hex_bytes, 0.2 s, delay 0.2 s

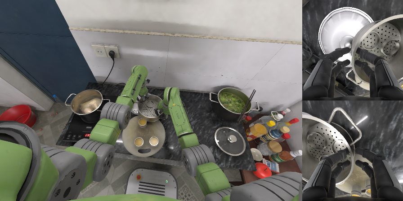R 69 758 398, -14 99 9, 76 17 -63, 9, tips 19 -11 147, 18 14 147, -18 14 147, -18 -14 147. L -70 744 514, -1 100 -3, 77 -1 -64, 11, tips 18 13 147, 18 -14 147, -18 -14 147, -18 14 147. Base. Camera 1582, 0 83 56, 100 0 0

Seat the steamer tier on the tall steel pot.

800800800800800800FF08008008008007CC8018007D280180081F801800800800800800800FBB8008428048008168018008338018008247F7800800800
